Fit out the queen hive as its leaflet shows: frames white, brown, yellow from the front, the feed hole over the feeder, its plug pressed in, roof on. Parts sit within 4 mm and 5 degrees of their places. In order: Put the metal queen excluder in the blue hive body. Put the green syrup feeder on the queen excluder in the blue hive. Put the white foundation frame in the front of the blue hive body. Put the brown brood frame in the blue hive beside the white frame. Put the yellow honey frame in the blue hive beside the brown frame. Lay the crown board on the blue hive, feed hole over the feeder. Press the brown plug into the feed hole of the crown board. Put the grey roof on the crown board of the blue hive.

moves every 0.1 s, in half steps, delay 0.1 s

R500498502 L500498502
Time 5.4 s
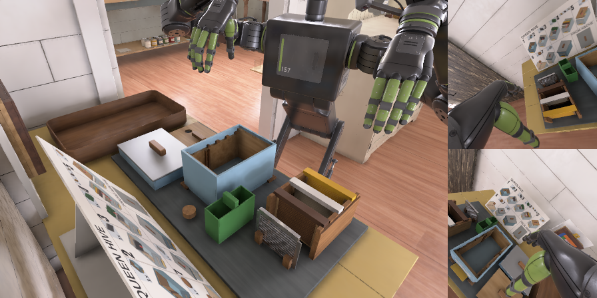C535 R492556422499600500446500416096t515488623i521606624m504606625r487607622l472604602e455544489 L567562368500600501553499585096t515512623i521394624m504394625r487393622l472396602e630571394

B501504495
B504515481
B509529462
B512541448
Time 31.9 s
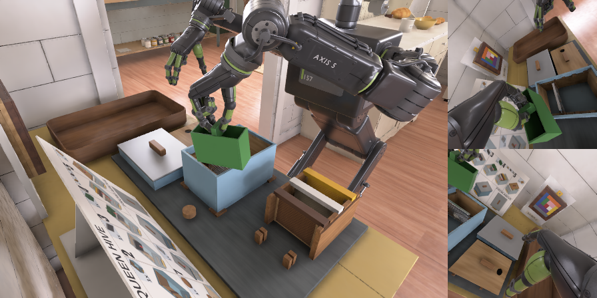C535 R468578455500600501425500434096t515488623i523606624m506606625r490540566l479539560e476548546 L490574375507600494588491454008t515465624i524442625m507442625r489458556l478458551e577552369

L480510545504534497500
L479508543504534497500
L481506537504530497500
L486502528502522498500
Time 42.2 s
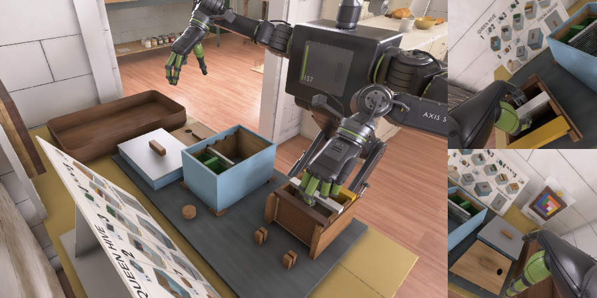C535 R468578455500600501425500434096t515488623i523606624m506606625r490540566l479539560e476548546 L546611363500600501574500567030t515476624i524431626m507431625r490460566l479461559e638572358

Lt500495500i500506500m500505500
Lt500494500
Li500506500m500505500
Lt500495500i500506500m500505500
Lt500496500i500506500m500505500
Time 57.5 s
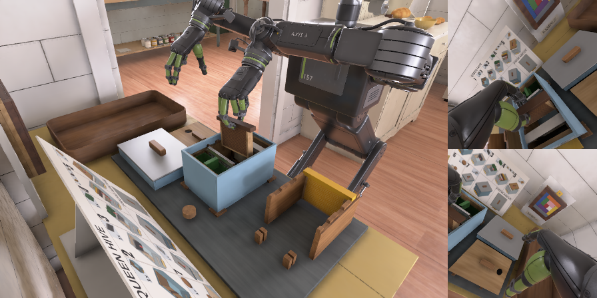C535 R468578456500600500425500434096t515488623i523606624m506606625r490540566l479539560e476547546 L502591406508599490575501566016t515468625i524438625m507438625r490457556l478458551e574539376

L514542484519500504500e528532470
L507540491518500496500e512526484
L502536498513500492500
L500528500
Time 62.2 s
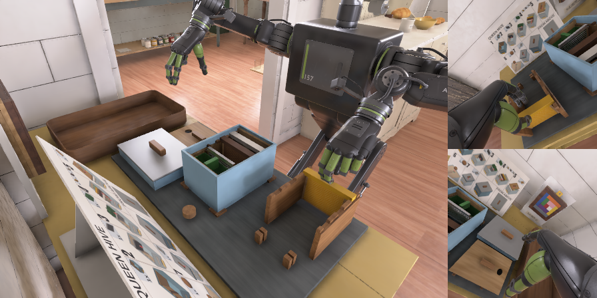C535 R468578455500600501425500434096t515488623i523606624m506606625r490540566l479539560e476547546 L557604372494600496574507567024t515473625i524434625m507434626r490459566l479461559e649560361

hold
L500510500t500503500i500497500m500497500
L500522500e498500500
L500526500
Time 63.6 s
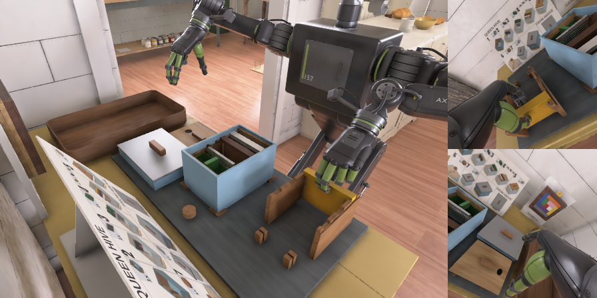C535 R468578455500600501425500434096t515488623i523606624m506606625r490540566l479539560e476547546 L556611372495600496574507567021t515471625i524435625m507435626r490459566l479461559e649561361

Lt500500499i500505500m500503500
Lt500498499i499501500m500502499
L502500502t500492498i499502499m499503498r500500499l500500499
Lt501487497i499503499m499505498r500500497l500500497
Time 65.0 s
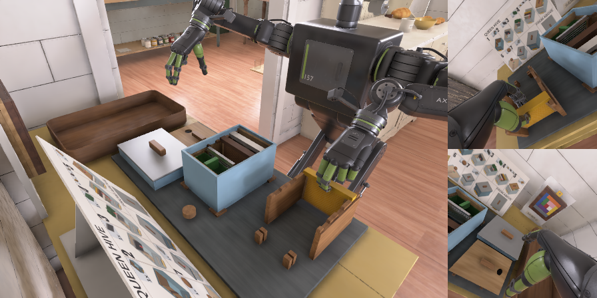C535 R468578455500600501425500434096t515488623i523606624m506606625r490540566l479539560e476547546 L556610372495600496574507567016t515468624i523438625m507438625r490459558l479461553e649561361

L500430500
L500412502r499499499l500499499
L501402504
L485408510500500498500e467454496
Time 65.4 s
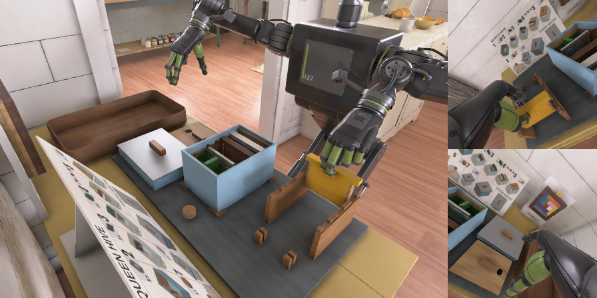C535 R468578455500600501425500434096t515488623i523606624m506606625r490540566l479539560e476547546 L556596371494600496574507567016t515468624i523438625m506438625r490458557l478459552e649557361

L458422522497500496500e432444489
L432444533495500495500e401440487
L417470541495500495500e386446493
L409486544496500497500e381454501
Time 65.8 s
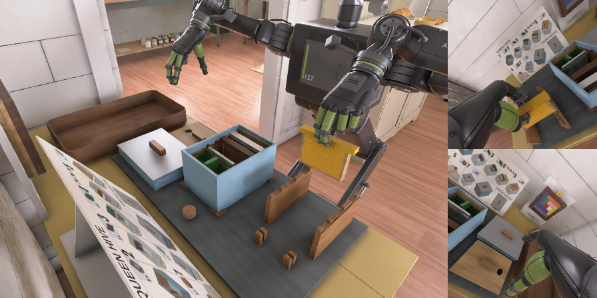C535 R468578455500600501425500434096t515488623i523606624m506606625r490540566l479539560e476547546 L548580376497600494574506567016t515468624i523438625m506438625r490458556l478459551e635546360

L409494544496500497500e382464509
L411498542494500497500e385470519
L411500542494500497500e391476526
L411496544496500497500e394480534
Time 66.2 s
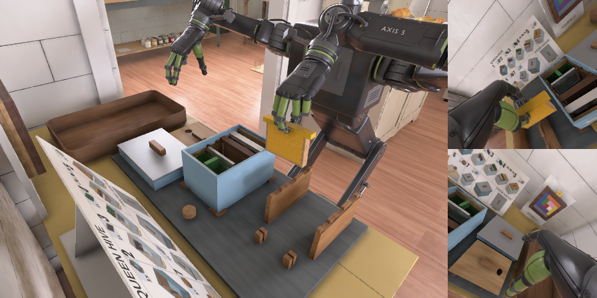C535 R468578455500600501425500434096t515488623i523606624m506606625r490540566l479539560e476547546 L528579385501600491574506567016t515468624i523438625m506438625r490458556l478459551e609537362

L413496544496500497500e400486539
L415496541496500499500e407490544
L418496539496500499500t500489497r500499499l500499500e415492547
L430496533496502499500e429494546
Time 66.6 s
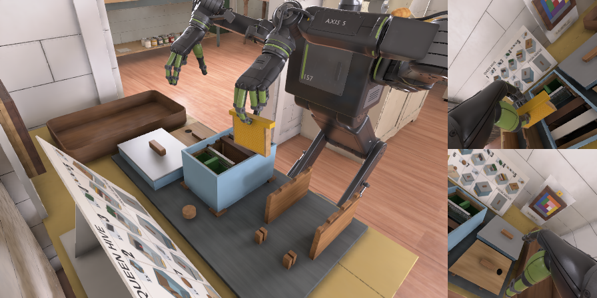C535 R468578455500600501425500434096t515488623i523606624m506606625r490540566l479539560e476547546 L508579394504599487574506567016t515468624i523438625m506438625r490458556l478459551e587534370

L447496527496502499500
L470496516
L491498505
hold
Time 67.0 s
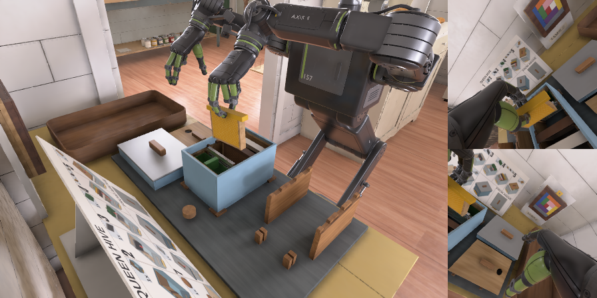C535 R468578455500600501425500434096t515488623i523606624m506606625r490540566l479539560e476547546 L495578400506599485575506566016t515468624i523438625m506438625r490457556l478458551e575533379

hold
hold
hold
hold
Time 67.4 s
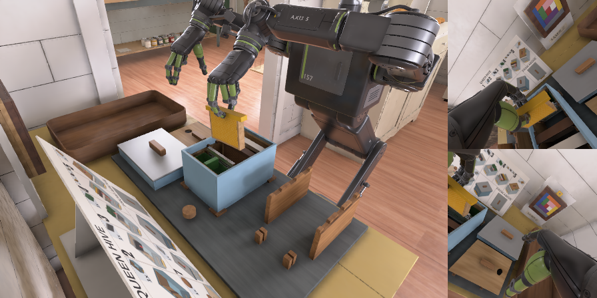C535 R468578455500600501425500434096t515488623i523606624m506606625r490540566l479539560e476547546 L495579400505599485575506566016t515468624i523438625m506438625r490457556l478458551e574533379

L504496499
hold
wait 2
L504514501498500500500
L504532501498500498500
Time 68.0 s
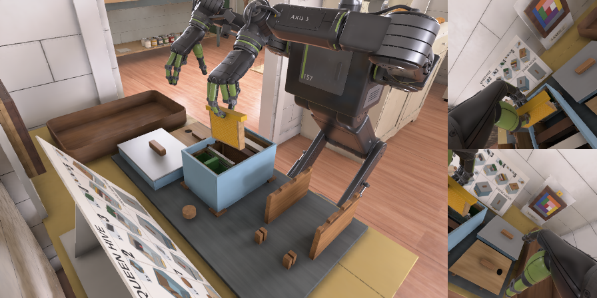C535 R468578455500600501425500434096t515488623i523606624m506606625r490540566l479539560e476547546 L495579400505599485575506566016t515468624i523438625m506438625r490457556l478458551e575533379

L504540501
L502538502
L501526504
L499516506502502502500
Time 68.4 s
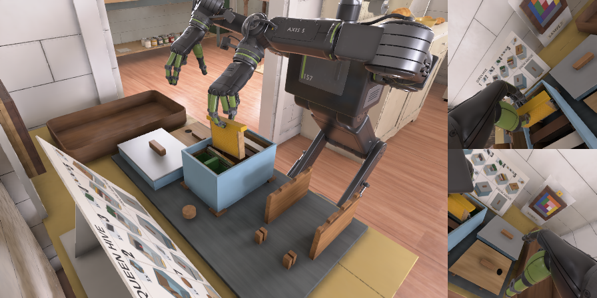C535 R468578455500600501425500434096t515488623i523606624m506606625r490540566l479539560e476547546 L495587400506598484575506566016t515468624i523438625m506438625r490457556l478458551e573537378

L506522497507502507500t499489497i500505499
L515536488514500514500e528524468
L518542484514500516500
L516540486510500515500
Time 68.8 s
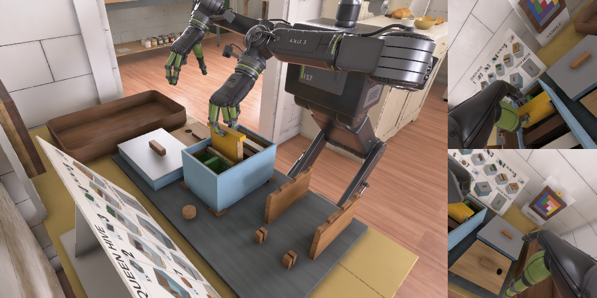C535 R468578456500600500425500434096t515488623i523606624m506606625r490540566l479539560e476547546 L496593400501599489575507566016t514469624i524438625m506438626r490457556l478458551e575541374

L511538492504500512500
L506534501497500508500
L502528502
L502520502
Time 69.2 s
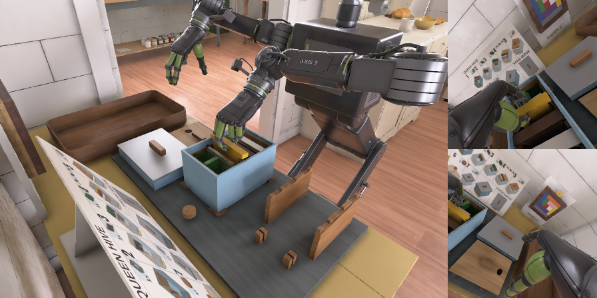C535 R468578455500600501425500434096t515488623i523606624m506606625r490540566l479539560e476547546 L497602398492599492574511566016t514469624i524438625m506438626r490457556l478458551e579547369

L504512499
L504506499
L504502499
hold
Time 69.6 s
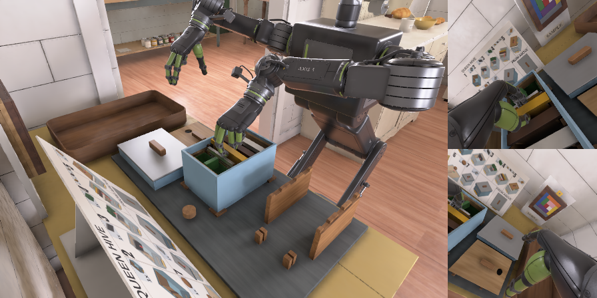C535 R468578455500600501425500434096t515488623i523606624m506606625r490540566l479539560e476547546 L497606398492599492574512566016t514469624i524438625m506438626r490457556l478458551e579549369

Lt501489497
hold
Lt501491498i499503499m500505498
Lt500497499i500501499m500502499
Lt500501500i500499500m500499500
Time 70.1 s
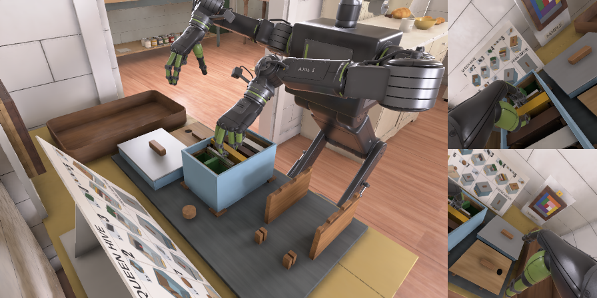C535 R468578455500600501425500434096t515488623i523606624m506606625r490540566l479539560e476547546 L497606398492599492574512566016t514469624i524438625m506438626r490457556l478458551e579549369

Lt500503500i500497500m500497500
Lm500497500
hold
Lt500503500
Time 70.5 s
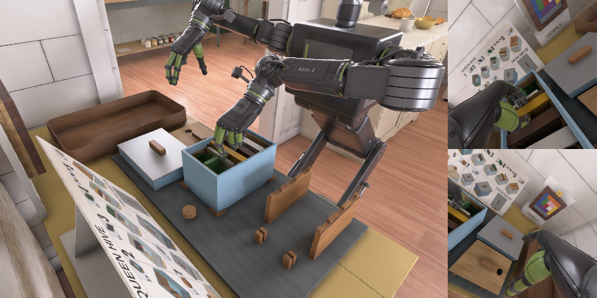C535 R468578455500600501425500434096t515488623i523606624m506606625r490540566l479539560e476547546 L497606398492599492574512566019t514470624i524436625m506436625r490457556l478458551e579549369

Lm500498500
Lt500504500m500497500
Lm500497501
Lt500505501
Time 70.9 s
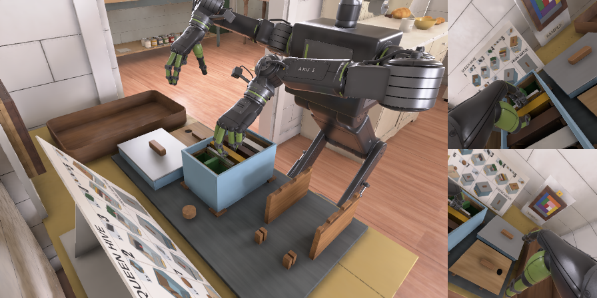C535 R468578455500600501425500434096t515488623i523606624m506606625r490540566l479539560e476547546 L497606398492599492574512566019t514470624i524436625m506435625r490457556l478458551e579549369

Rt500505501i500492501m500494500 L504496499i501499500
Rt500512501i500485501m500488500 L508478497i500499500
Rt500514501i500486500m500488500 L515456490t499506501m500497501
Rt500513500i501489500m500488500 L537442477502500500500t499503501m500499500r500500501e543466486
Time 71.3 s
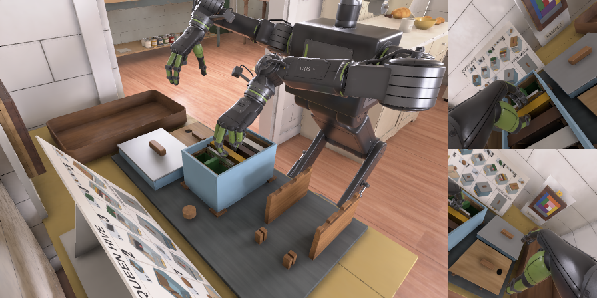C535 R468578455500600501425500434089t515494624i523596626m506600625r490540566l479539560e476547546 L498604398492599492574512566023t514472624i524435625m506434626r490457556l478458551e579548369

Rt500512500i501488500m500488500 L560442462502500498500t500499500m500501500r500501502l500500503
Rt500513500i500488500m500488500 L576450450504500497500t501497499r500502506l501502505
R504500497t500512500i500488500m500488500 L584464445503500496500r500501504l501503506
R507520493500500502500t500511500i500490500m500488500 L587470444503500496500t501498500m500501499r500503504l501502504
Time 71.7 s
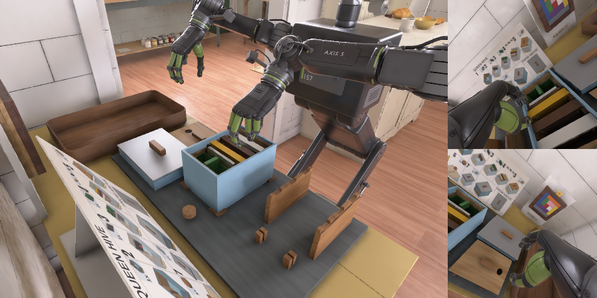C535 R468578455500600500425500434056t515511624i524580625m506584625r490540566l479539560e476547546 L509593390493600493574510566024t514473624i524434625m506434626r490458559l478459554e593543364

R513542488t500509500i500495500m500490500 L589470444503500496500r500502503e608500478
R516568486498500502500t500502500i500497500m500495500 L589472444505500495500r500501503l500500502e609504486
R518584482t500503500m500497500 L587472444e606510494
R518596484498500502500t500503499i500497499m500498499 L587474444504498497500r500499502e605516500
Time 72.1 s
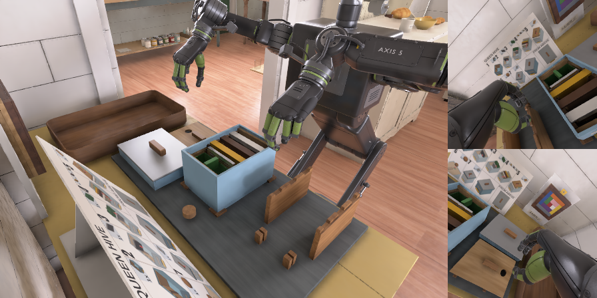C535 R470587453499600500425499434034t515522624i524571625m506571625r490540566l479539560e475550545 L528587378496600496574506566022t515472624i524434625m506435625r490461564l478461558e616543359

R514600486499500504500t501513497i499493499m500493498r500500498l500500498 L587474444503498496500l501500501
R511596491t500503500i500498500m500498500r500500499l500500499 L587474444503500496500
R507586493498500502500t500509498i499496499m500496499r500501498l500500498 L582474447503500496500
R506570497t499494501i500504500m500504501r500500501l500500501 L571478454503500496500
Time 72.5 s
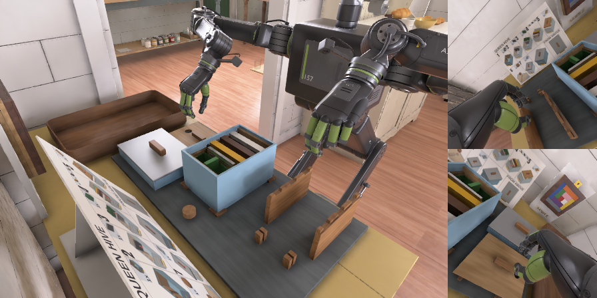C535 R472608450497600500425497434021t516530623i523566625m506566624r490540565l479539558e472557542 L547581366498600499574502567022t515471624i524434625m506435625r490460566l479461560e639548360

R502546500498500500500i500504501e497514494 L552484469
R500522502 L528490484
R500506502
hold
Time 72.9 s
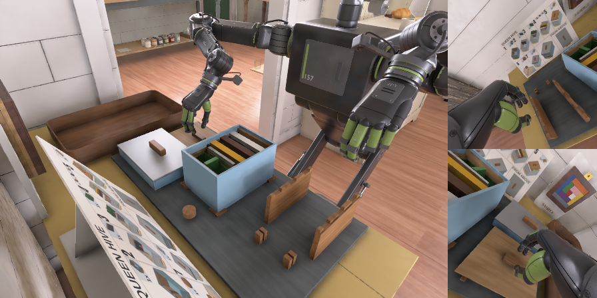C535 R473620449496600499425496434029t515525624i523569625m506569625r490540566l479539559e471561540 L559578358499600501574500567022t515471624i524434625m506435625r490460566l479461560e650552363

hold
hold
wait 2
L500498502
hold
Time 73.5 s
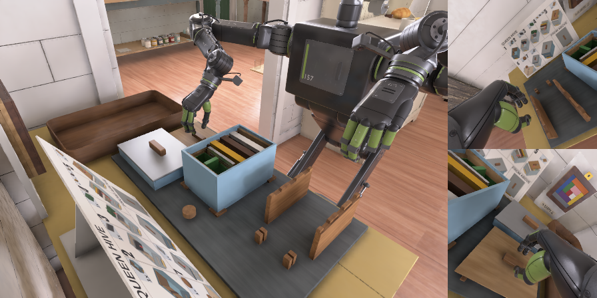C535 R473620449496600498425496434030t515524624i523570626m506570625r490540566l479539559e471561540 L558578358500600500574500567022t515471624i524434625m506435625r490460566l479461560e650552363

hold
R500510502
R501522504
R503526504
R502524502
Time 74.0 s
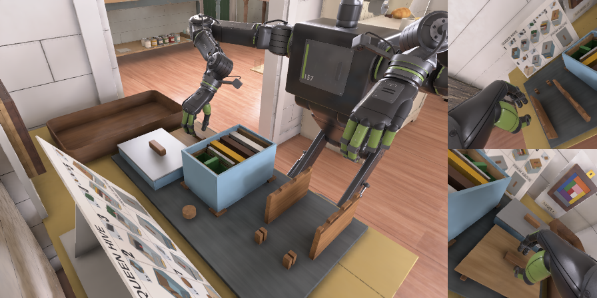C535 R473623449496600499425496434030t515524624i523570626m506570625r490540566l479539559e471562540 L558578358500600500574500567022t515471624i524434625m506435625r490460566l479461560e650552363

R502516502
R500508502
hold
hold
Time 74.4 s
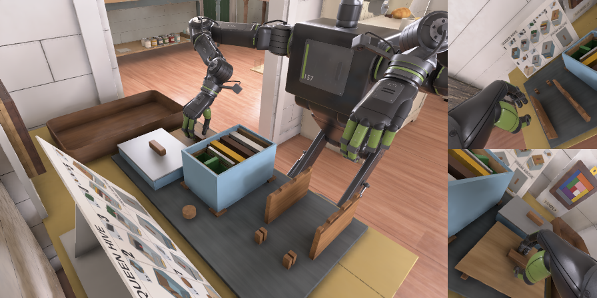C535 R473626449496600499425496434030t515524624i523570626m506570625r490540566l479539559e471564540 L558578358500600500574500567022t515471624i524434625m506435625r490460566l479461560e650552363

hold
Rt500504500i500494500m500495500
hold
Ri500494500m500495500
Rt500503501i500494500m500495500
Rt500503501i500494500m500495500
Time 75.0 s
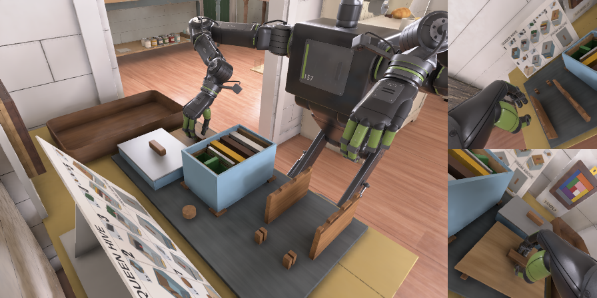C535 R473626449496600499425496434021t515528624i523564626m506565625r490540566l479539559e471564540 L558578358500600500574500567022t515471624i524434625m506435625r490460566l479461560e650552363

Rt500504500i500499499m500495500
Rm500495500
Rt500503499i500497499m500499499
Rt501508498i500494499m500498498r500500499l500500499
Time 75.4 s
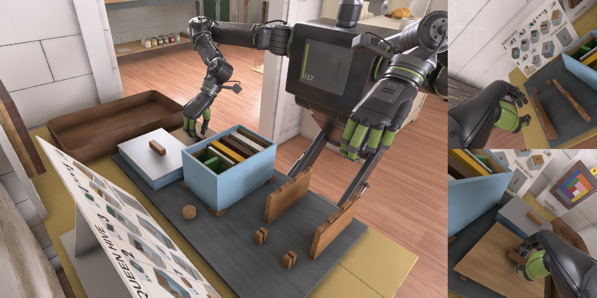C535 R473626449496600498425496434016t515530625i524561625m506560626r490540566l479539559e471564540 L558578358500600500574500567022t515471624i524434625m506435625r490460566l479461560e650552363

Rt501512497i499493499m500496498r500500497l500500497
Rt501513496i499493498m500494497l501500497
Rm500495498r500500497
Rr500500497l501501498
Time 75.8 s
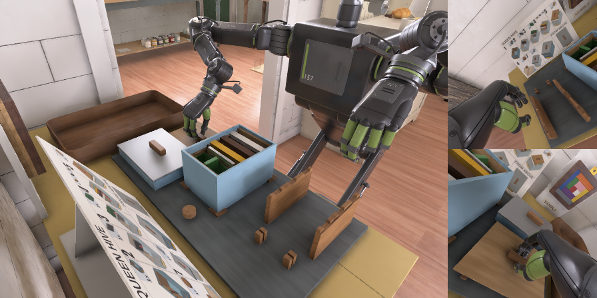C535 R473626449496600498425496434014t515531624i524559626m506560625r490540563l479539557e471564540 L558578358500600500574500567022t515471624i524434625m506435625r490460566l479461560e650552363

Rt501512497r500500497l500500498
hold
R502488502r500500497l500500498
R502470502
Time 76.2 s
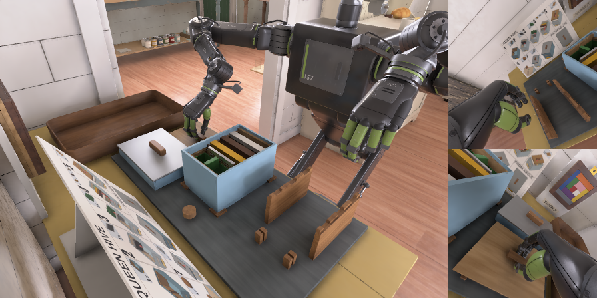C535 R473626449496600498425496434013t515531624i524559625m507560625r491540560l479540554e471564540 L558578358500600500574500567022t515471624i524434625m506435625r490460566l479461560e650552363

R502450502498494500500
R502438502498486500500r499501498l500501498
R502432502498476502500
R502434502498468502500e514476532
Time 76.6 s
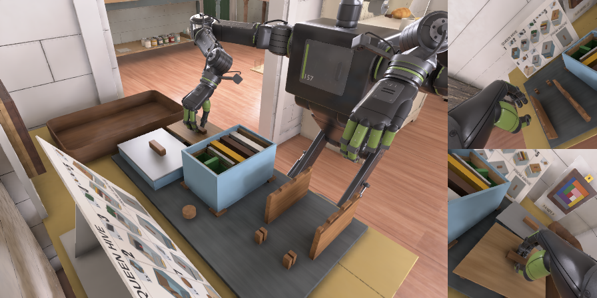C535 R473617449496600497428496430013t515531624i524559625m507560625r490540558l479540552e472561543 L558578358500600500574500567022t515471624i524434625m506435625r490460566l479461560e650552363

R504436497496462501500t502512497i498493498r500502499l500501499
R505436491496462501500
R510440485496464503500 L500498502
R515446474498462502500
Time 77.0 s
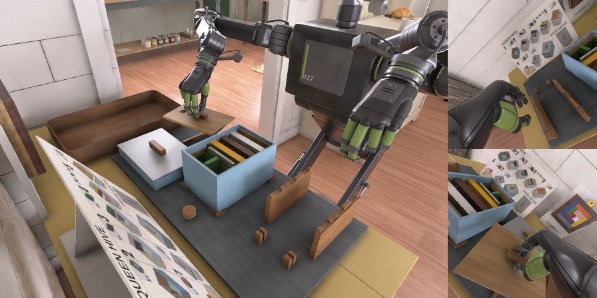C535 R474604448496600494449493414013t515531625i524559626m507560625r490542556l478542551e475557548 L558578358500600500574500567022t515471624i524434625m506435625r490460566l479461560e650552363

R519454463498462500500
R523462457496462501500
R526472452496462503500
R528478450496464503500e488484455
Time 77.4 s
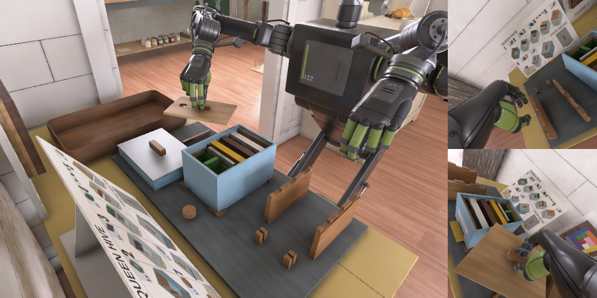C535 R478594441497600491475491403013t515531625i524559626m507560625r490542556l478542551e473554544 L558578358500600500574500567022t515471624i524434625m506435625r490460566l479461560e650552363

R527484448496464503500
R527486446496462503500
R527492444496462501500
R527494444496464501500
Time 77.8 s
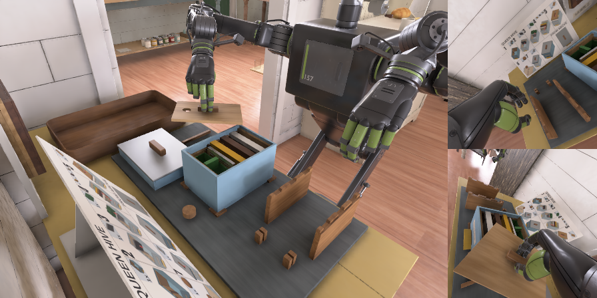C535 R483590429498599489503489401013t515531625i524559626m507560625r490542556l478542551e471551533 L558578358500600500574500567022t515471624i524434625m506435625r490460566l479461560e650552363

R529496446496464503500
R529498448496462503500
R527500448496462501500e497508434
R527504448496464501500
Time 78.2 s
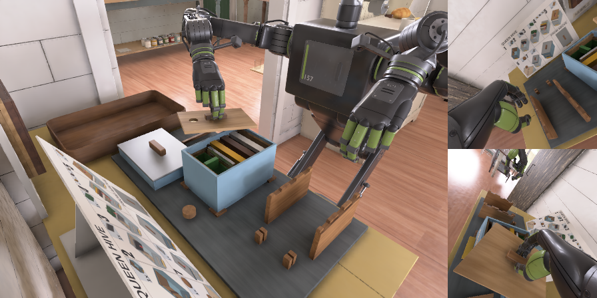C535 R489590416500599486531487406013t515531625i524559626m507560625r490542556l478542551e469553519 L558578358500600500574500567022t515471624i524434625m506435625r490460566l479461560e650552363

R527504448496464503500
R528502450496466503500
R525502456496470501500
R518502465496476501500
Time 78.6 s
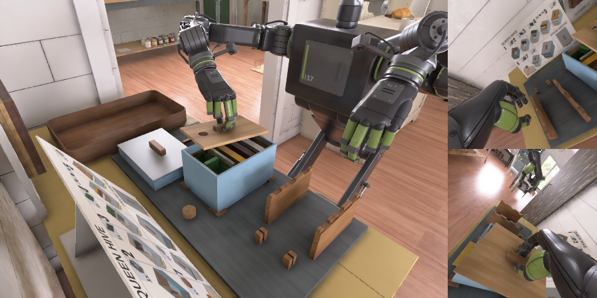C535 R495591404504599485556485418013t515531625i524559626m507560625r490542556l478542551e469556503 L558578358500600500574500567022t515471624i524434625m506435625r490460566l479461560e650552363

R512500480496484501500
R505498493
R500498502
hold
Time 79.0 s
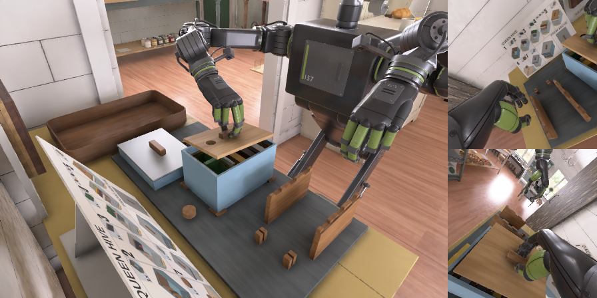C535 R498592399505598483566484426013t515531625i524559626m507560625r490542556l478542551e471559496 L558578358500600501574500567022t515471624i524434625m506435625r490460566l479461560e650552363

hold
hold
hold
R499498504
hold
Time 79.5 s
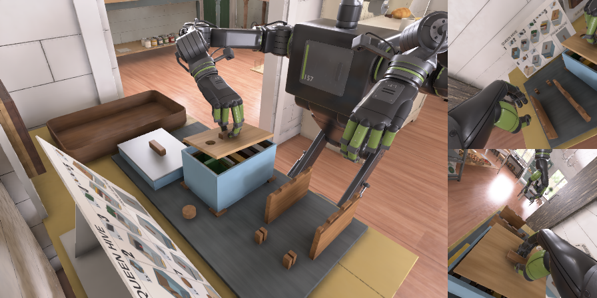C535 R498592399505598483565484426013t515531625i524559626m507560625r490542556l478542551e471559496 L558578358500600501574500567022t515471624i524434625m506435625r490460566l479461560e650552363

hold
R501496504
hold
R500498502502500500500
R500506500504502497500
R501514496505502495500
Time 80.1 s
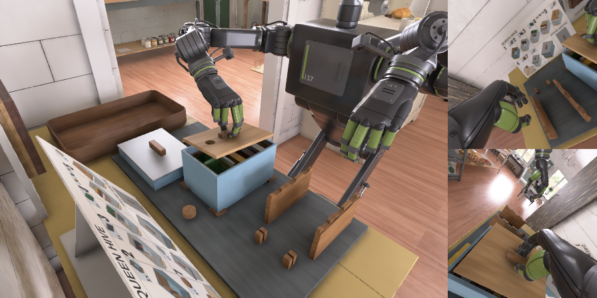C535 R498592399505599484565484426013t515531625i524559626m507560625r490542556l478542551e471559496 L558578358500600501574500567022t515471624i524434625m506435625r490460566l479461560e650552363

R500518498503502496500i499492497m499496499r500501500
R499516504502500498500
R500510514
R502504518
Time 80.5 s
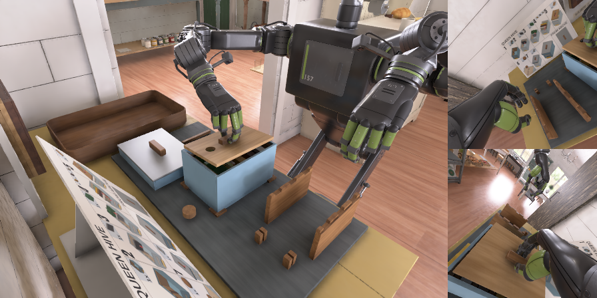C535 R498596399508599487564485425013t515531625i524559625m506560625r490543556l478542551e471561495 L558578358500600501574500567022t515471624i524434625m506435625r490460566l479461560e650552363

R502502514502500500500e499494506
R501504510504500501500
R503508506508500501500
R503510504512498500500
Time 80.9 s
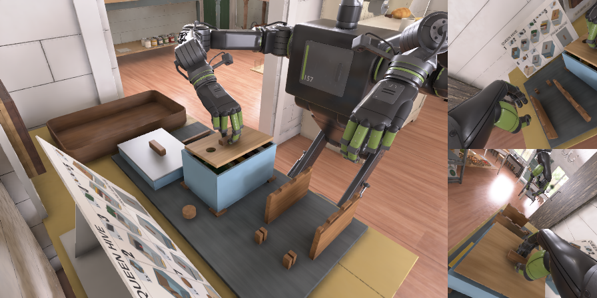C535 R498597400508599488564486425013t514532624i524560626m506561626r490543556l478542551e470560496 L558578358500600501574500567022t515471624i524434625m506435625r490460566l479461560e650552363

R503512504512498502500
R502510502513500504500t504510497i498490497
R504508499511500505500
R502506500508498503500
